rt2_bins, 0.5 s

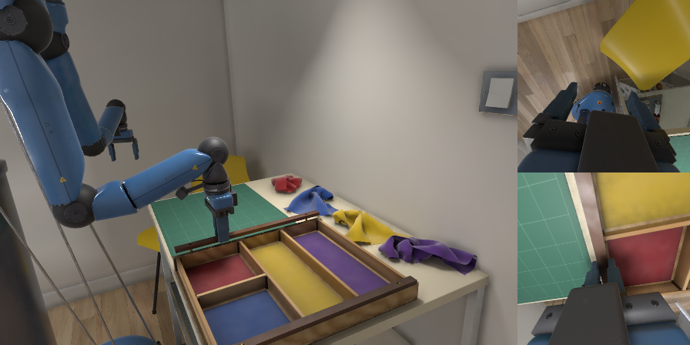R 418 -219 857, 0 0 -100, 0 -100 0, 17. L 245 639 905, 0 1 -100, 92 -39 0, 94. Base. Camera 195 -1021 1286, 37 88 -31, 91 -41 -7

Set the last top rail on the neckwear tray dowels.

0 128 128 122 128 128 128 255 128 128 128 128 128 128 0 128 128 128
